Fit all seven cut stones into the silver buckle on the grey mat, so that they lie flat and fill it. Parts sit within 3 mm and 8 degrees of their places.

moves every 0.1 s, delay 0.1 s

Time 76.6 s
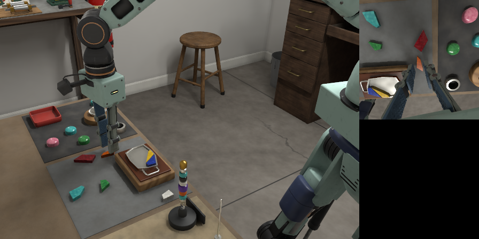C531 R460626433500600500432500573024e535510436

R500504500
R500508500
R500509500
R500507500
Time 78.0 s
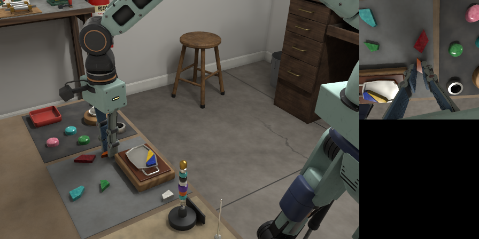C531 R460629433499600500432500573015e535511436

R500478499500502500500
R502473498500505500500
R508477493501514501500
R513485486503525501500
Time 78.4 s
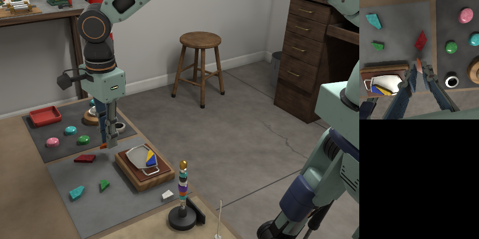C531 R461620432499600500436499577015e539504434

R518492480505536501500
R522497477505543501500
R524499475506547501500
R523500475506548500500
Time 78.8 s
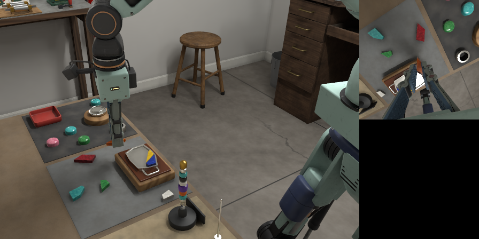C531 R468617425498600506478494597015e543499424

R521502476506545499500
R519503480505541498500
R514503485504530498500
R508503491502519498500e498505492
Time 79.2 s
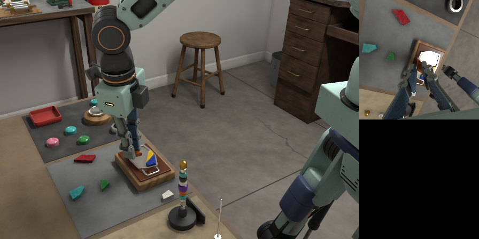C531 R478617413507599513549485586015e546498407

R504502495501509499500e498503499
R501501499
hold
hold
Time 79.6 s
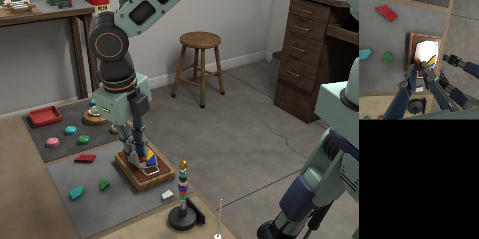C531 R480618412510599514559483579015e545499407

hold
R500502500
R501504499
R501506499
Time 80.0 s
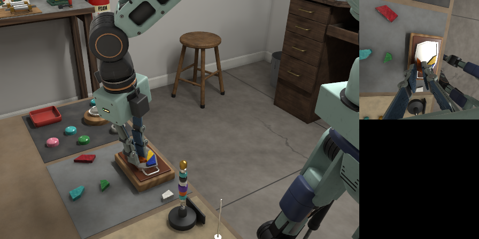C531 R480619412510599514558483579015e545500407

R500507499
R500506499
hold
hold
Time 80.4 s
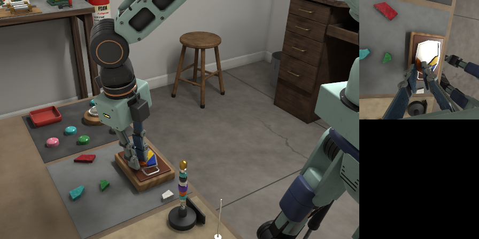C531 R480621411510599514558483579015e544501406

hold
R500500500500500500504
hold
hold
hold
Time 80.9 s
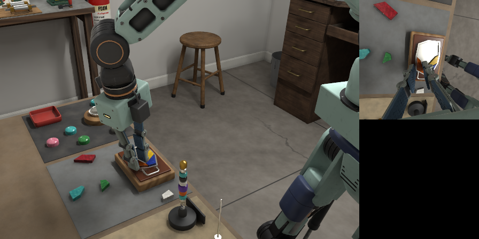C531 R480621411510599514558483579019e544501406

R500495500
R502491498499503501515
R516492485497518504500
R532496471494534507500
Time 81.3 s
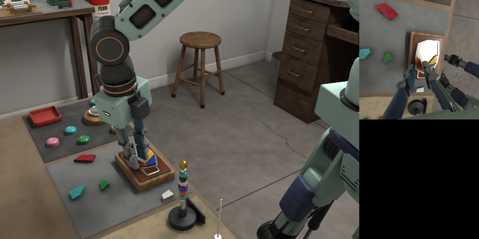C531 R481619410509599512563485576030e547497406

R540507464493541509500
R538517467494540509500
R523519479497526505500
R508513493
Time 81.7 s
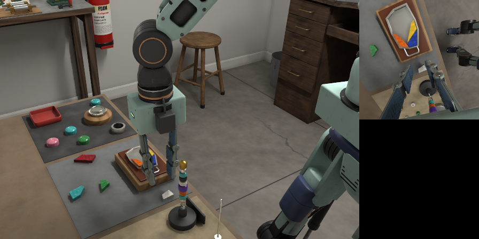C531 R497623396500600500595500531034e557490401

R500506500
R500502500
hold
hold
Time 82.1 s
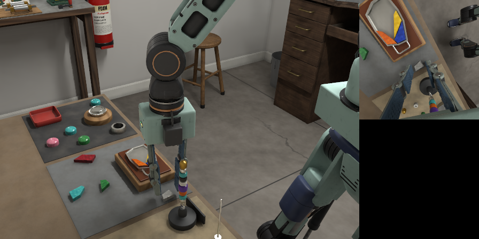C531 R497626395500600500596500528034e556491400

hold
R499505500
R499509499500501501500
R499509499
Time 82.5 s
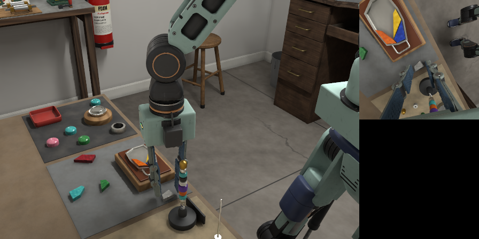C531 R497628395500600500596500528034e555492400

R501506500
R500504500
hold
R500500500
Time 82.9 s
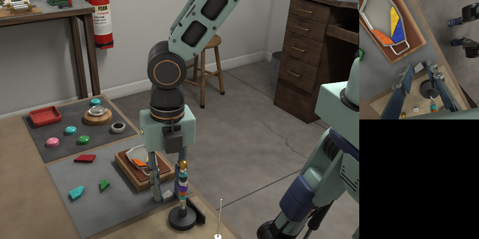C531 R497630395499600500596501528034e555493399

R500499500500500500488
hold
R500500500
hold
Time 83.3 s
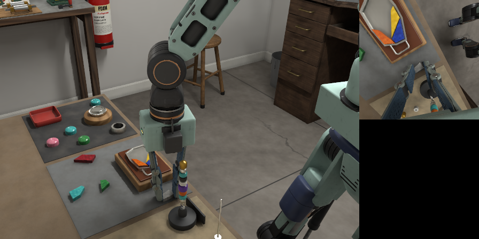C531 R497629395499600500596501528025e555492399

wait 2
R500494500
R499486501
R495476507500499500500
R488471516500498499500
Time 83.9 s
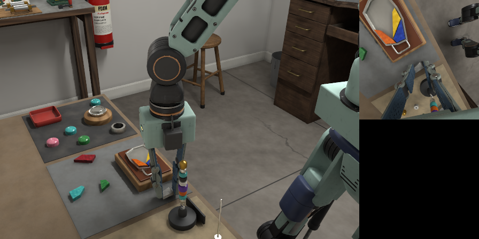C531 R497626395499600500596501528025e556491400

R477476530500495499500
R468485543500493500500
R465497549500492500500
R465504548500492500500
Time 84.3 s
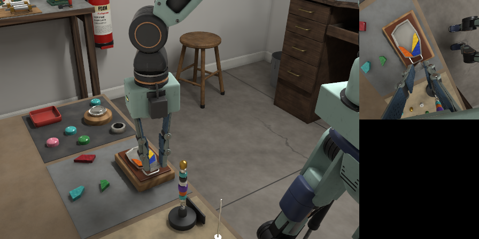C531 R486616410500600500594500535025e553491410

R473506536500494500500
R484504521500497500500
R494501509
R498500503
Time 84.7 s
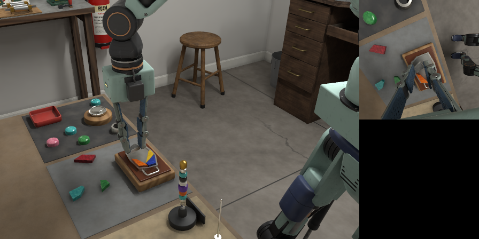C531 R476618424500600500591500542025e546496415

hold
hold
hold
R500503499500499501500
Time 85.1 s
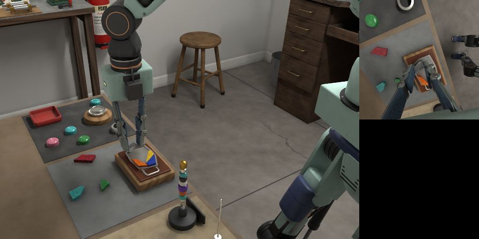C531 R476618424500600500591500542025e546496415

R500505499
R500507499500500500500
R500508499
R499506500
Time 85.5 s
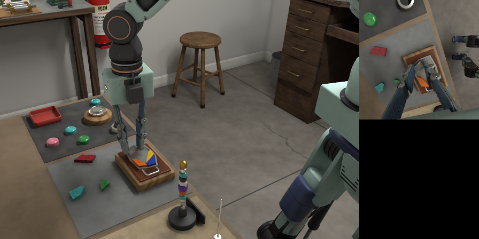C531 R476620424500600500590500543025e546496415

R498503501
hold
hold
R500500500500500500504
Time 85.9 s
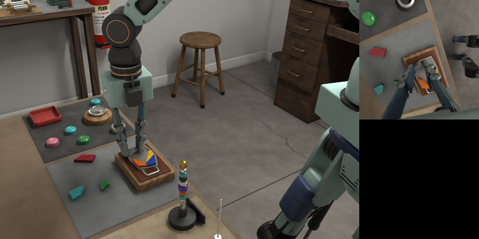C531 R475622424500600500590500543025e545498415

hold
hold
hold
R500495500
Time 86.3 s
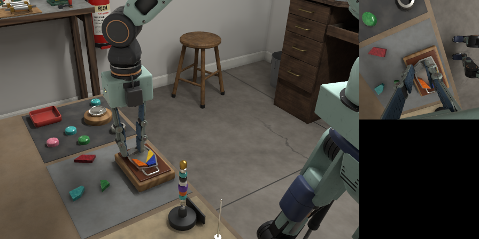C531 R475622424500600500590500543029e545498415

R499490499
R496487493500502500500
R491488486500504500500
R482493473500507500500
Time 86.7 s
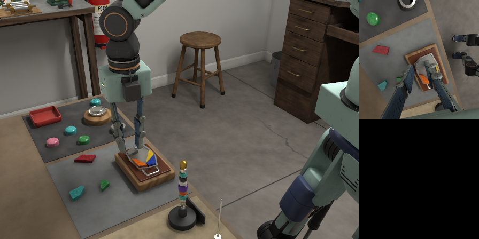C531 R474617421499600500592501540029e546497414

R475500463500509500500
R475510462500509500500
R480518469500508500500
R488521482500505500500
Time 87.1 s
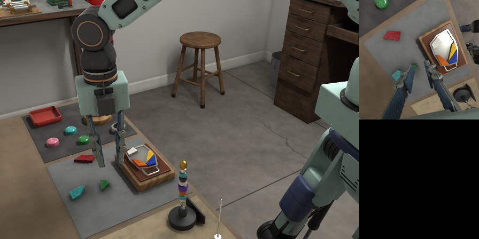C531 R464620406500600500596500528029e540506406

R494520491500502501500
R498512498
hold
hold
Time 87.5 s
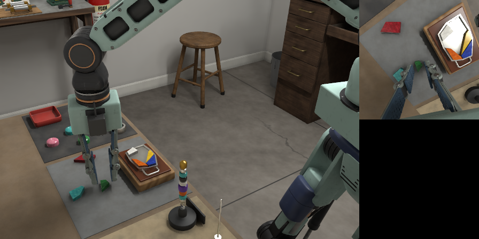C531 R462626404500600500596500526029e538510404

hold
hold
R500505500
R500509499
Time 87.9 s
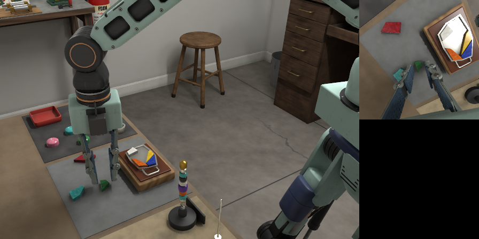C531 R462626404499600500596501526029e538510404

R500509499
R500506499
R501503500
hold
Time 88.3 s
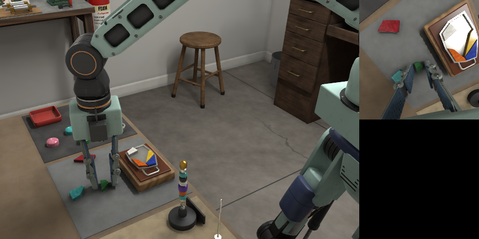C531 R462629403499600500596501526029e537512404

R500500500
R500500500500500500486
hold
hold
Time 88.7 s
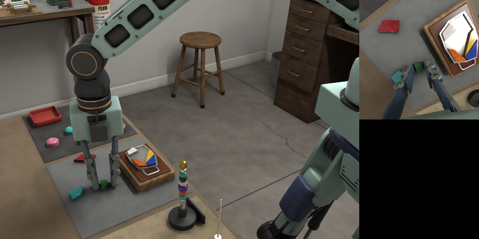C531 R462629403500600500596501526019e537512404

hold
hold
hold
R500497500500499500500
R500493501500497500500
